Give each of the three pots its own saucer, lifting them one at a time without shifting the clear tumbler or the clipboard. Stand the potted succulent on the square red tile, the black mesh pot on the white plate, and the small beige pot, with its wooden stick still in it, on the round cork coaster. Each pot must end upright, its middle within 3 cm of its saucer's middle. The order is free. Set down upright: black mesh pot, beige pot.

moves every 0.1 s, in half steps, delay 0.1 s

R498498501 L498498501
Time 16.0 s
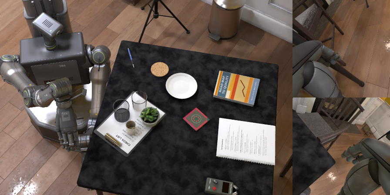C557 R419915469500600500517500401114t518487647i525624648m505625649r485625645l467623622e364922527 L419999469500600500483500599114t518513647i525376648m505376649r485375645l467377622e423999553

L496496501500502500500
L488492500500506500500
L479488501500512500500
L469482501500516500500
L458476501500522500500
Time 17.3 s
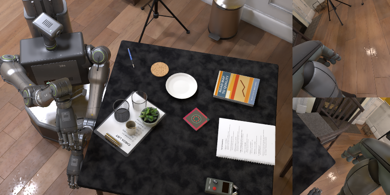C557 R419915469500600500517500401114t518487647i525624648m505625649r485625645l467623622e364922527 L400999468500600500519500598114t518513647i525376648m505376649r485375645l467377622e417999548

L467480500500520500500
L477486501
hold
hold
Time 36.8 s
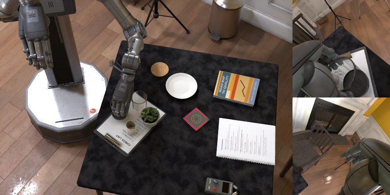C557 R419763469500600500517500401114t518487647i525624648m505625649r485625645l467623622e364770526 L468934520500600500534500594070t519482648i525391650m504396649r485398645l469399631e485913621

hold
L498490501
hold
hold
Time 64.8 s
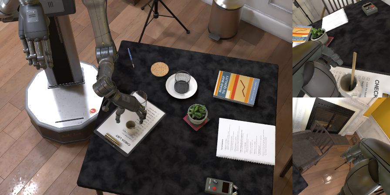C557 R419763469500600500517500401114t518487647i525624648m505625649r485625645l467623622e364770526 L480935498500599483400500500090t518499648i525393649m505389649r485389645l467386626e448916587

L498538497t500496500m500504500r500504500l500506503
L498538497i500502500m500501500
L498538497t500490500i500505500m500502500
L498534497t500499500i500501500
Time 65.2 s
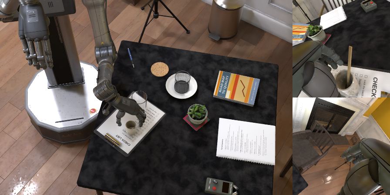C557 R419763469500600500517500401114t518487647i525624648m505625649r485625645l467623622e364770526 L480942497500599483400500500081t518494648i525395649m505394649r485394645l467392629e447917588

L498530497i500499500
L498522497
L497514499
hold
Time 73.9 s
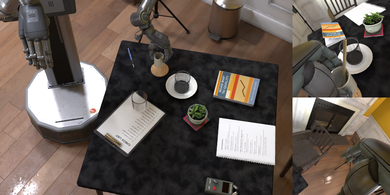C557 R419763469500600500517500401114t518487647i525624648m505625649r485625645l467623622e363770526 L517926587495598483403500524043t518476648i525415650m505415649r485421645l468419630e517861685

L508546525502496499500
L505542520499496498500
L505536516
L504530514
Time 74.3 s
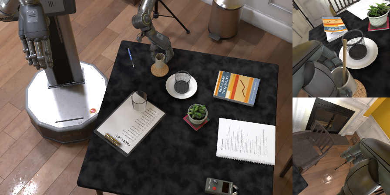C557 R419763469500600500517500401114t518487647i525624648m505625649r485625645l467623622e363770526 L519934591496599484403500522043t518476648i525415650m505415649r485421645l468419630e511866690

L504522510
hold
hold
hold
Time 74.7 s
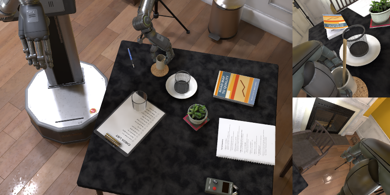C557 R419763469500600500517500401114t518487647i525624648m505625649r485625645l467623622e363770526 L520938592496598483402500521043t518476648i525415650m505415649r485421645l468419630e507870692

hold
L497500502
hold
L498504504
L498506504
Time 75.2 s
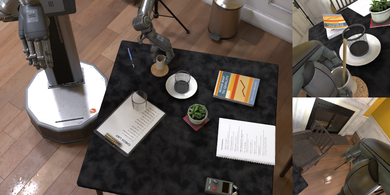C557 R419763469500600500517500401114t518487647i525624648m505625649r485625645l467623622e363770526 L520939592496598483402500521043t518476648i525415650m505415649r485421645l468419630e507870692

L496510505
L496512505
L496514505
L496516505
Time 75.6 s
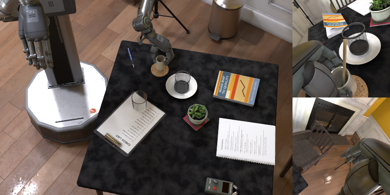C557 R419763469500600500517500401114t518487647i525624648m505625649r485625645l467623622e363770526 L519940593496598483402500521043t518476648i525415650m505415649r485421645l468419630e505872693

L496518505
L496518505
L495516503
L495516503
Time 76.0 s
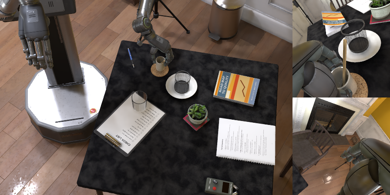C557 R419763469500600500517500401114t518487647i525624648m505625649r485625645l467623622e363770526 L519944593496599483402500521043t518476648i525415650m505415649r485421645l468419630e502875693

L497514502
L498512504
L498508501
L498506501
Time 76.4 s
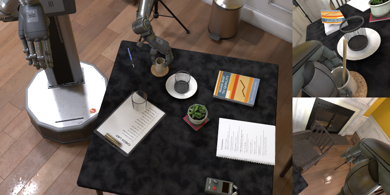C557 R419763469500600500517500401114t518487647i525624648m505625649r485625645l467623622e363770526 L519946593496599483402500521043t518476648i525415650m505415649r485421645l468419630e499878694

hold
Lt502483497
hold
Lt502482497i499511498
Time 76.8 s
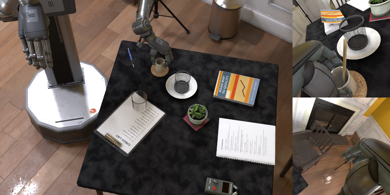C557 R419763469500600500517500401114t518487647i525624648m505625649r485625645l467623622e363770526 L519947593497598483402500521043t518476648i525415649m505415649r485421645l468419630e498878694

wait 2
Lt501491499i500505499m500503499
Lt500500499i501500500m500501500
Lt500501500i500499500m500499500r500499500l500499500
hold
Lt500500501i500499500m500499500r500498500l500498500
Lt500501500i500499500m500498500r500498500l500498500
L497498502t500504500i500495500m500495500r500495500l500494500
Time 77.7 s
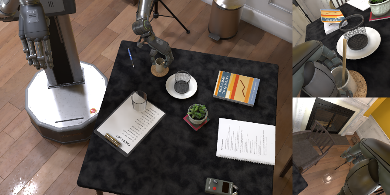C557 R419763469500600500517500401114t518487647i525624648m505625649r485625645l467623622e363770526 L519947593496598483402500521047t518479648i525414650m504413649r485420645l468417630e498879694

Lt500507500i500491500m500492500r500489500l500488500
Lt500509500i500489500m500490500r500487500l500487500
Lt500509500i500489500m500490500r500486500l500486500
Lt500510500i500490500m500489500r500485500l500486499
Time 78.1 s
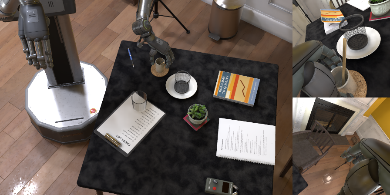C557 R419763469500600500517500401114t518487647i525624648m505625649r485625645l467623622e363770526 L519947593497598483402500521065t518487648i525403650m504404649r485407645l468403630e498879694

Lt500509500i500491500m500490500r500486500l500489498
hold
Ll500498499
Ll499497499
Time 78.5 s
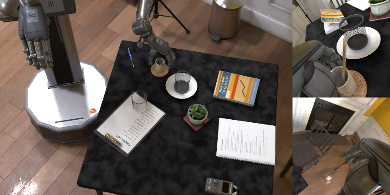C557 R419763469500600500517500401114t518487647i525624648m505625649r485625645l467623622e363770526 L519947593497598483402500521086t518497648i525392650m504392649r485391645l468393629e498879694

hold
hold
L499490503t500504500i500495500m500495500r500495500l499494498
L500484504t500508500i500491500m500492500r500492500l499492497
L499472505t500510500i500490500m500489500r500490500l500491496
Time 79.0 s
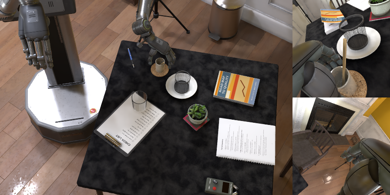C557 R419763469500600500517500401114t518487647i525624648m505625649r485625645l467623622e363770526 L519947594497598483402500521092t518500648i525389650m504389649r485388645l467388628e498879694

L498462508t500510499i500493500m501489500r500490500l500492496
L499452510t500508499i500494499m501491500r500492499l500493496
L500442512i500495499
L500436512m500498500
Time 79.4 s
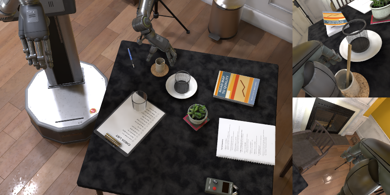C557 R419763469500600500517500401114t518487647i525624648m505625649r485625645l467623622e363770526 L519941595497598483402500521114t518512647i525379649m505376649r485376645l467379623e503873694

L500434512r500499500l499498499
L500438512
L499444510
L498454508
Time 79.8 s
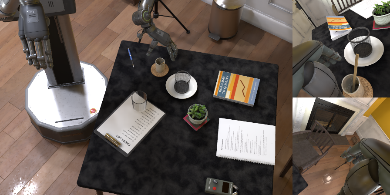C557 R419763469500600500517500401114t518487647i525624648m505625649r485625645l467623622e363770526 L519932596497598483402500521114t518513647i525376648m505375649r485375644l467378623e512859693

L499464505
hold
L498488504
hold
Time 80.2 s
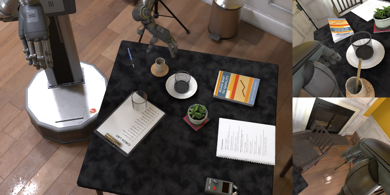C557 R419763469500600500517500401114t518487647i525624648m505625649r485625645l467623622e363770526 L519927597497598483402500521114t518513647i525376648m505375649r485375644l467377623e518849691

hold
hold
L498496501
R495490503e503488505 L498488501e504488495
R495476503e503474505 L498476501e504476495
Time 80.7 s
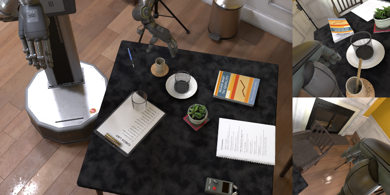C557 R419763469500600500517500401114t518487647i525624648m505625649r485625645l467623622e363770526 L519927597496598483402500521114t518513647i525376648m505375649r485375644l467377623e519848691

R495458503e502454508 L498458501e506456494
R495440503e503436512 L497440502e513434490
R495434503e503430512 L497434502e513426490
R495436503e504432510 L497436502e509430492
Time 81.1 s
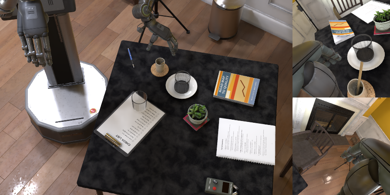C557 R419758469500600500517500401114t518487647i525624648m505625649r485625645l467623622e363765527 L520922597496598483402500521114t518513647i525376648m505375649r485375644l467377623e520842690

R496444505e503442505 L498444501e502444496
R498446504e504446502 L498446501e501448497
R498448504e504448502 L498446501e497452499
R497446502e504444502 L497444502e499448498
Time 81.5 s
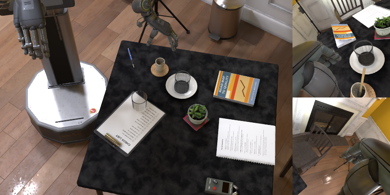C557 R419749469500600500517500401114t518487647i525624648m505625649r485625645l467623622e363755527 L520912597496598483402500521114t518513647i525376648m505375649r485375644l467377623e521831689

R495446503e504444502 L497444502e500448500
R495444503e502444503 L497444502e501446497
R495448503e503448501 L499448503e498454501
R495458503e504462495 L499458503e488472507
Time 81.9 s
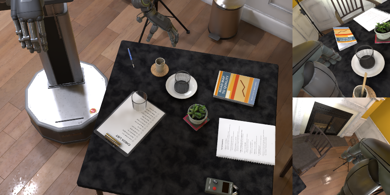C557 R419741469500600500517500401114t518487647i525624648m505625649r485625645l467623622e363747527 L519904597496598483402500521114t518513647i525376648m505375649r485375644l467377623e521823689

Le488488507
hold
hold
hold
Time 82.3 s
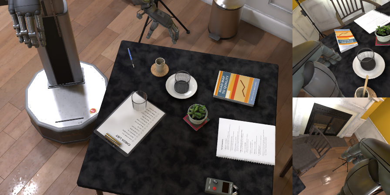C557 R419736469500600500517500401114t518487647i525624648m505625649r485625645l467623622e363743526 L520899597496598483402500521114t518513647i525376648m505375649r485375644l467377623e519820691

R496496505
L497496502
hold
hold
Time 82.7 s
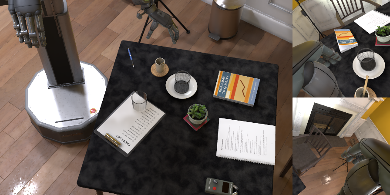C557 R419736469500600500517500401114t518487647i525624648m505625649r485625645l467623622e363743526 L520899597496598483402500521114t518513647i525376648m505375649r485375644l467377623e519820691

hold
hold
hold
hold
